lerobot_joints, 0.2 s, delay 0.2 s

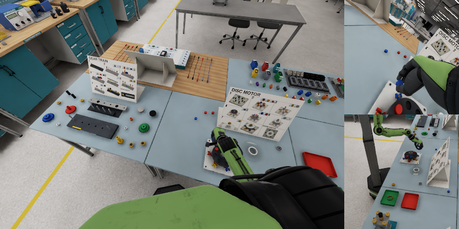R joints -17 23 99 -46 35, 398 -326 89, 5 -2 -100, 93 -37 5, 12, tips 15 31 124, 24 58 125, 7 59 125, -10 43 56. Torso joints 912. Base. Head -10 56. Camera 120 -13 855, 55 -10 -83, -18 -98 0
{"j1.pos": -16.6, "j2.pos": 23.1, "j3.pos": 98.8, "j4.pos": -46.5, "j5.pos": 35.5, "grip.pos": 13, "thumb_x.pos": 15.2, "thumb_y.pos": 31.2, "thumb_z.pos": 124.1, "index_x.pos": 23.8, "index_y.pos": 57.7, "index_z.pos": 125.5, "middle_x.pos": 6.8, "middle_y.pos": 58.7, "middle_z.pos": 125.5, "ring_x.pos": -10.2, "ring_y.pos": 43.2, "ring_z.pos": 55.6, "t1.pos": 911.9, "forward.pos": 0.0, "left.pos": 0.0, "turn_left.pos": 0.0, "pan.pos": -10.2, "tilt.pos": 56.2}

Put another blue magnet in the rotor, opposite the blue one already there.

{"j1.pos": -25.4, "j2.pos": 25.0, "j3.pos": 105.9, "j4.pos": -45.9, "j5.pos": 37.3, "grip.pos": 0, "thumb_x.pos": 16.2, "thumb_y.pos": 41.2, "thumb_z.pos": 121.1, "index_x.pos": 22.8, "index_y.pos": 53.7, "index_z.pos": 123.5, "middle_x.pos": 5.8, "middle_y.pos": 53.7, "middle_z.pos": 122.5, "ring_x.pos": -10.2, "ring_y.pos": 42.8, "ring_z.pos": 55.8, "t1.pos": 911.9, "forward.pos": 0.0, "left.pos": 0.0, "turn_left.pos": 0.0, "pan.pos": -10.2, "tilt.pos": 56.2}
